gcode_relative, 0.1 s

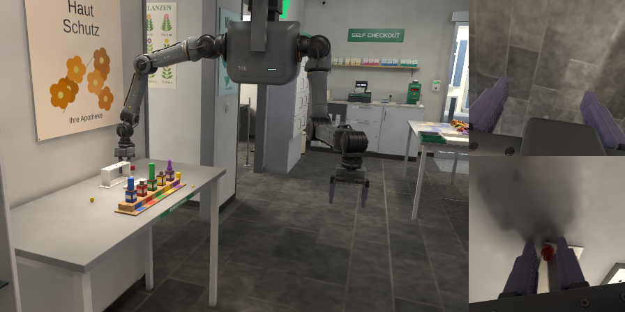R 92 -685 907, 20 7 -98, -31 95 0, 26. L 465 420 1026, 0 0 -100, 0 -100 0, 94. Base. Camera 1745 386 1473, -93 -27 -24, -29 96 3

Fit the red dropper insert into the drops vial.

T1 G91 G1 X-0.1 Y-0.3 Z-0.1 A0.0 B0.0 C0.0 S0.5
